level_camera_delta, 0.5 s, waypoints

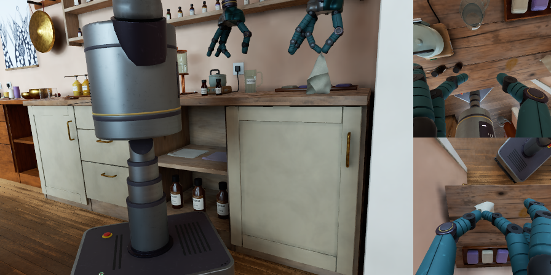R 518 -117 1322, -9 99 -10, -86 -3 51, 0, tips 0 -16 233, 37 124 232, 0 10 234, -37 139 227. L 173 -152 1677, 10 99 -4, 77 -10 -63, 81, tips 0 56 232, 37 -159 211, 0 -53 234, -37 -164 207. Camera 992, -1 20 98, 100 5 0

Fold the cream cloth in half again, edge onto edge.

R482441534495500507501t500531484i500500500m500457476r500504498 L539520462497529472483t500492500i500495495m500509500r500499500
